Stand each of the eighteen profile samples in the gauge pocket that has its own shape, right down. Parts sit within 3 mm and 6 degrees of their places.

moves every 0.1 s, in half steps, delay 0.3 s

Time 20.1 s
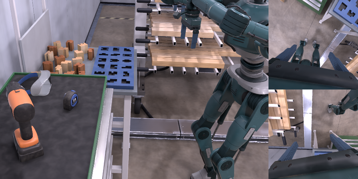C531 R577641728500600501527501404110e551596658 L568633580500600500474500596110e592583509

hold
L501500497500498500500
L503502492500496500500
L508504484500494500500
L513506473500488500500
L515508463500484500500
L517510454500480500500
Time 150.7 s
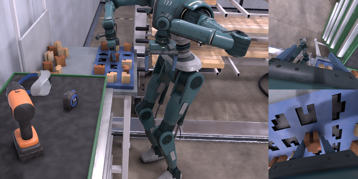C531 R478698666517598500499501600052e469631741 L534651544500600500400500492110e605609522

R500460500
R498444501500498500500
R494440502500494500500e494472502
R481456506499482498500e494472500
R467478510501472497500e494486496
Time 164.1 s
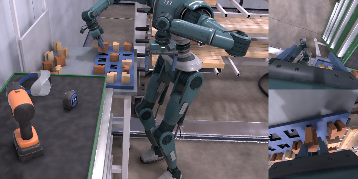C531 R459689688542591501496501600032e473622750 L534651544500600500400500492110e605608522

R500510500
hold
R500500500
hold
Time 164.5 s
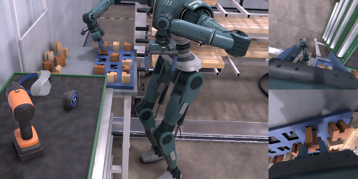C531 R460692688542591500499501600032e474623750 L534651544500600500400500492110e605608522

hold
R500500500
R502502499
R502506499
R500508500
R500506500
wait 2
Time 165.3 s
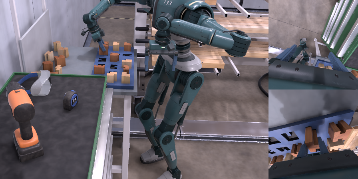C531 R460693688542591500499501600032e474623750 L534651544500600500400500492110e605608522

hold
R500506500
R500512500
R500514500
R498514501
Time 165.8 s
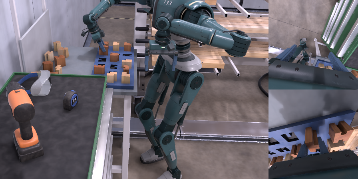C531 R460694688542591500499501600032e474623750 L534651544500600500400500492110e605608522

R498512501
R500508500
hold
hold
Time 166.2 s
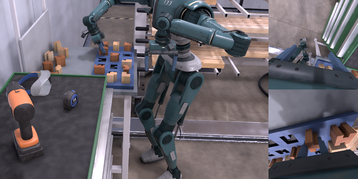C531 R460697688542591500499501600032e474624749 L534651544500600500400500492110e605608522

R500504500500502500514
R500504500500502500512
R501504502500500500500
hold
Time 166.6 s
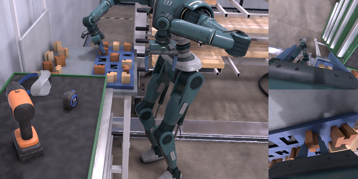C531 R460697688542591500499501600032e474625749 L534651544500600500400500492110e605608522

hold
hold
R500480500
R500458500
R498440501
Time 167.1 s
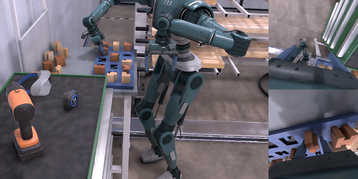C531 R460698688542591500499501600044e474625749 L534651544500600500400500492110e605608522

R493434499499496503505
R473452498500482506500
R454474498499470509509
R441488499498466510500
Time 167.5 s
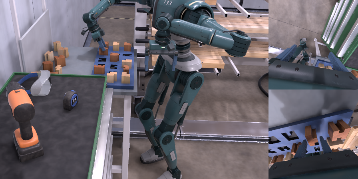C531 R460690688542591499499501600044e474622751 L534651544500600500400500492110e605608522

R438494498498466510504
R438496498498466512500
R438498498497466512504
R438500498497466512500
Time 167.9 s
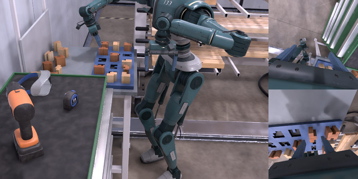C531 R451682688536593506480501598053e471621747 L534651544500600500400500492110e605608522

R440500497496466510504
R441500494494466511500
R439500495494466511500
R441500494493466509500
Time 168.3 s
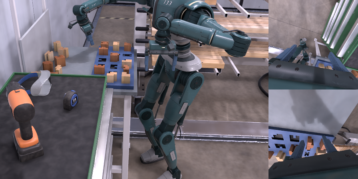C531 R437682687526596512455501589061e467621741 L534651544500600500400500492110e605608522

R441500494491466510500
R439502495491466510500
R439502495492466508500
R443502494492468508500
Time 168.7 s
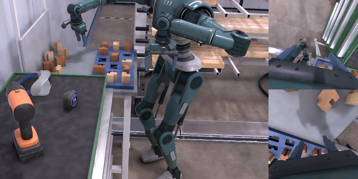C531 R424682686515598512433501574065e464621736 L534651544500600500400500492110e605608522

R448502494490470506500
R453504496492472506500
R456506494493474505500
R462506497493478505500
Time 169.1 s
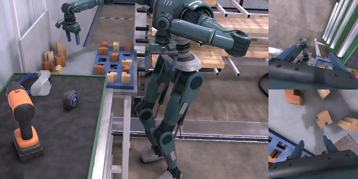C531 R411682685507599509416501555065e462621731 L534651544500600500400500492110e605608522

R466506497493482503500
R473508498494484502500
R479508496497486503500
R484508498497492503500
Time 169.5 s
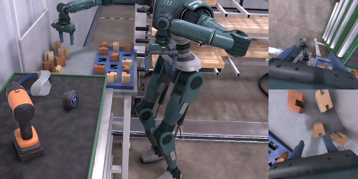C531 R401683684502600504407501537065e460622727 L534651544500600500400500492110e605608522

R488508498498494501500
hold
hold
R500500500
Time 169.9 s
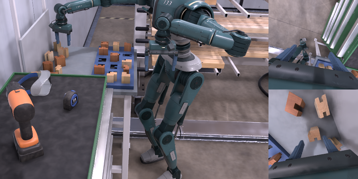C531 R396685683500600500404500528065e459623724 L534651544500600500400500492110e605608522

hold
R500502500
R500508500
R500518500498500501500
R500528500
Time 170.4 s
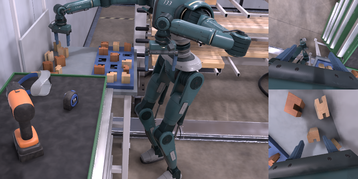C531 R396686683501600500404500526065e458623723 L534651544500600500400500492110e605608522

R498532501
R500532500
R502530499
R500524500
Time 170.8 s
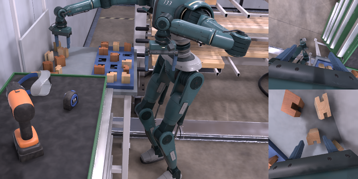C531 R396690683500600499404500526065e459625723 L534651544500600500400500492110e605608522

R500518500
hold
hold
R500500500500502500495
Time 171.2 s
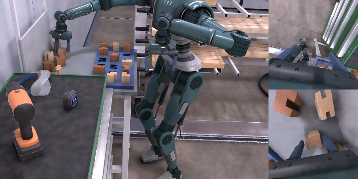C531 R396696683500600499404500526065e459627721 L534651544500600500400500492110e605608522

hold
R500500500500500500495
hold
R500500500500500500495
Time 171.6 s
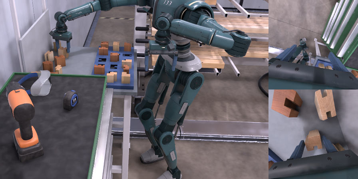C531 R396697683500600499404500527060e459628721 L534651544500600500400500492110e605608522

hold
R500500500500500500495
hold
R500500500500500500495
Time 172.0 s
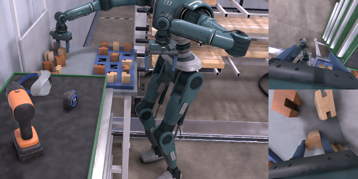C531 R396697683500600499404500527050e459628721 L534651544500600500400500492110e605608522

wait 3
R500482500
R501464497
R509454490500498500500
R525456481
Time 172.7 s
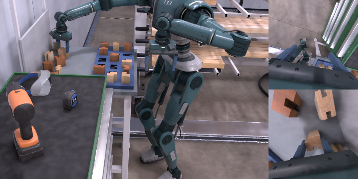C531 R396697683500600500404500527047e459628721 L534651544500600500400500492110e605608522

R545466468500496500500
R564474456499492498500e506484526
R576480448499492498500
R580484447499492498500
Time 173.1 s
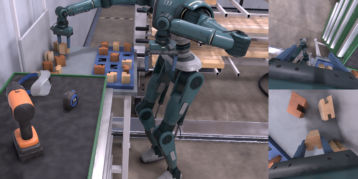C531 R399687680500600500403500526047e459624724 L534651544500600500400500492110e605608522

R581486444499492498500
R579488441500492500500
R577488441500492500500
R575490442499494498500
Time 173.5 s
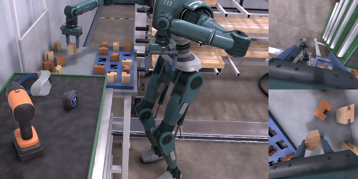C531 R416683669500600499402500520047e461622729 L534651544500600500400500492110e605609522

R577490441499494498500
R578490443499492498500
R579490445500492500500
R579490445500492500500
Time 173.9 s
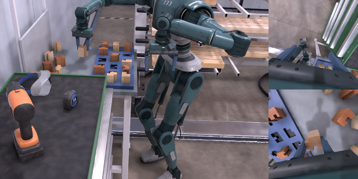C531 R434680656500600499401500514047e460622727 L534651544500600500400500492110e605609522

R579494445500492500500
R578496443499492498500
R576496444499492498500
R573494446500492500500e491498437
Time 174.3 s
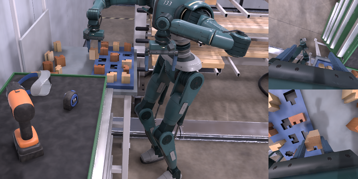C531 R451678643500600499400500508047e458624720 L534651544500600500400500492110e605609522

R568496450500494500500
R559500455499494498500
R546514465
R534526477500496500500
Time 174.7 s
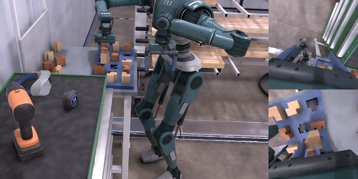C531 R468677631500600499400500502047e455625708 L534651544500600500400500492110e605609522

R517536489
R506540498
R500536500
R498530501
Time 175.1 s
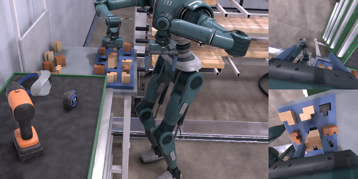C531 R477681625500600499400500499047e456627697 L534651544500600500400500492110e605608522

R500524500
R500516500
R500508500
hold
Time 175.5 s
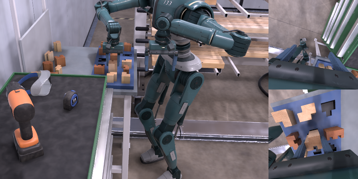C531 R478689625501600499400501499047e457631697 L534651544500600500400500492110e605608522

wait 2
R501500502
R501502502
R501506502
R498508501
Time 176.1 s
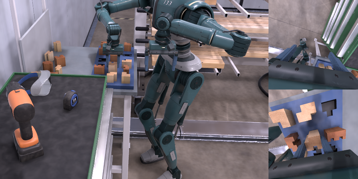C531 R478691625500600499400500499047e457632697 L534651544500600500400500492110e605608522

hold
R500502500
hold
hold
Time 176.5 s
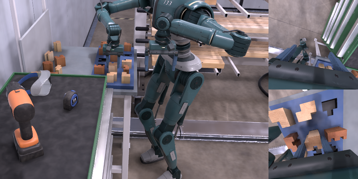C531 R478692625500600499400500499047e457633698 L534651544500600500400500492110e605608522

R500504500
R500508500
R500512500
R500514500
R500512500
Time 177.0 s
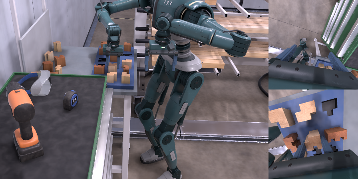C531 R478692625500600499400500499047e457633698 L534651544500600500400500492110e605608522

R500508500
R500504500
hold
hold
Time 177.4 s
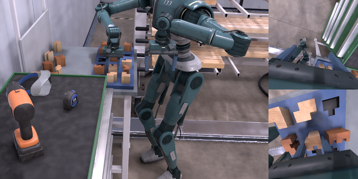C531 R478695625500600499400500499047e457634698 L534651544500600500400500492110e605608522

R500504500500500500514
R500504500500500500510
hold
hold
hold
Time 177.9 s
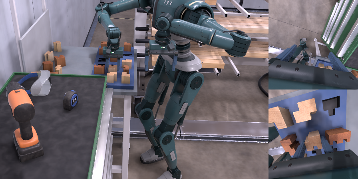C531 R478696625500600499400500499053e458635697 L534651544500600500400500492110e605608522

hold
R500478500
R498458501
R489448505502498499500
R477448512504496498504
R448464522506490500500
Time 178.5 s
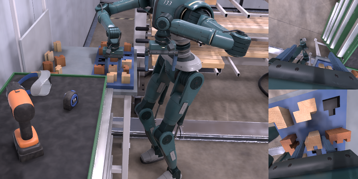C531 R478694625500600499400500499057e457634697 L534651544500600500400500492110e605608522

R422482531512482502507
R408492534512480502500
R406496533512480502503
R406496533512480502500
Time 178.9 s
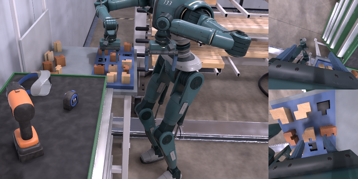C531 R471684627501600502400501495061e456628700 L534651544500600500400500492110e605608522

R406496533512480503500
R404496534512480503500
R404496534512480503500
R404498534511480506500
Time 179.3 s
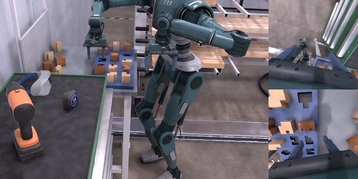C531 R451683635499599511402501479068e455623704 L534651544500600500400500492110e605608522

R406500533511480506503
R408502530511482506500
R414504528509482507500
R424506526509484505500
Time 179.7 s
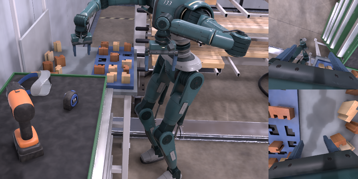C531 R429682642494598519406501465068e454620703 L534651544500600500400500492110e605608522

R431504522507486506500
R441504519507486506500
R449508517506488504500
R461512514503492503500
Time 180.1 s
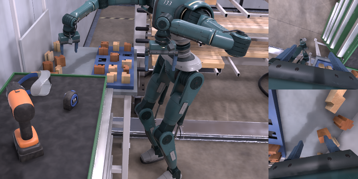C531 R410683649488596526412501453071e454619699 L534651544500600500400500492110e605608522

R472516510503494503500
R484518504
R496518500
R500510500
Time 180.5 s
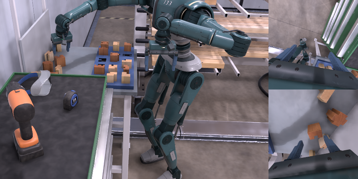C531 R398684653483594528416501445071e454619695 L534651544500600500400500492110e605608522

hold
R500500500
hold
R498502501
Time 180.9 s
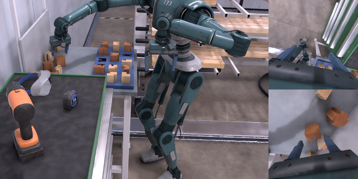C531 R397688653482594529417501444071e455621693 L534651544500600500400500492110e605608522

R496508500
R495518498498498501500
R497528497
R500532500
R500532500
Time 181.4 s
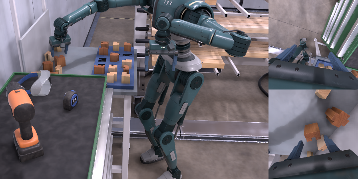C531 R396689653481594529417501444071e455622693 L534651544500600500400500492110e605608522

R500528500
R500524500
R497516499
R498508501
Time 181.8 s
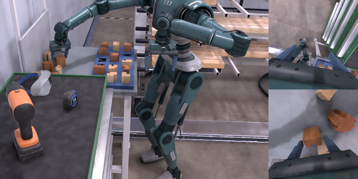C531 R396696653481594528417500444071e455625691 L534651544500600500400500492110e605608522

R500502500
R500500500500500500495
hold
hold
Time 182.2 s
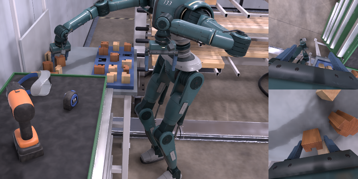C531 R395699653481594528417500444071e456627690 L534651544500600500400500492110e605608522

R500500500500500500495
hold
R500500500500500500495
hold
